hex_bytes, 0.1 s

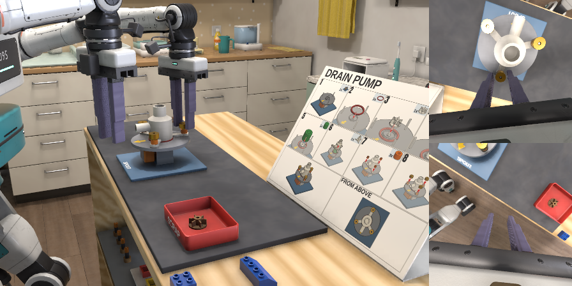R -204 254 812, 0 100 0, 74 0 -68, 34. L -79 301 1059, 0 100 0, -75 0 67, 32. Camera 416, 0 32 95, 100 0 0

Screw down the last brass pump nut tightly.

8007FF800800800800BBD800801800800800800B5B
